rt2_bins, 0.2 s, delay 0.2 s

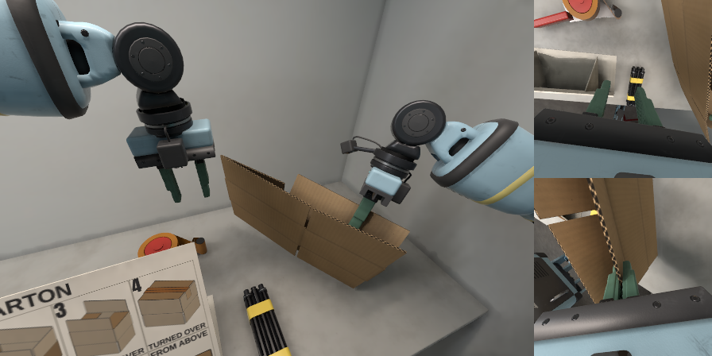R 480 -180 1052, -20 33 -92, 80 -48 -35, 3. L 479 135 1135, 1 -4 -100, 25 -97 4, 40. Base. Head 0 34. Camera 187 0 1364, 83 0 -56, 0 -100 0

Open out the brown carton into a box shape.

0 116 137 127 133 140 111 255 122 110 134 125 126 138 163 128 128 128 128 128
